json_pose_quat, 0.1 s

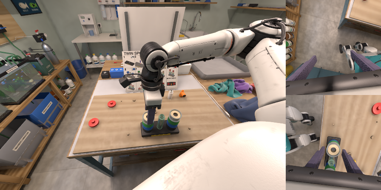R 349 -183 1012, 0 0 -100, 92 -39 0, 64. L 231 335 1129, 0 0 -100, 0 -100 0, 128. Base. Head -29 44. Camera 142 -39 1375, 63 -34 -70, -48 -88 0
{"right": {"position": [0.349, -0.183, 1.012], "rotation": [0.000, -0.835, -0.550, -0.001], "gripper": 0.064}, "left": {"position": [0.231, 0.335, 1.129], "rotation": [0.000, -1.000, 0.000, 0.000], "gripper": 0.128}, "base": [0.000, 0.000, 0.000], "head": [-0.501, 0.769]}

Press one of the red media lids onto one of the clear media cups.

{"right": {"position": [0.359, -0.178, 1.035], "gripper": 0.074}}
